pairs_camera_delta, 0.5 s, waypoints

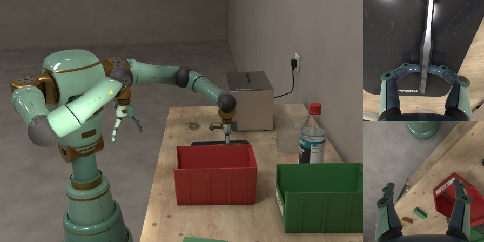R -161 40 1168, 5 93 38, 74 -28 61, 83, tips 0 -50 96, 0 49 97. L 171 96 1456, 5 93 37, 6 -38 93, 8, tips 0 11 84, 0 -8 84. Camera 1562, -5 -93 -38

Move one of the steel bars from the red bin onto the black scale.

R: position x=+0 y=+0 z=+0 | L: position x=-1 y=+2 z=+0 rotation rx=+0.0 ry=+0.0 rz=+0.1 grip=+12 thumb thumb_x=+0 thumb_y=+8 thumb_z=+0 index index_x=+0 index_y=-8 index_z=+0
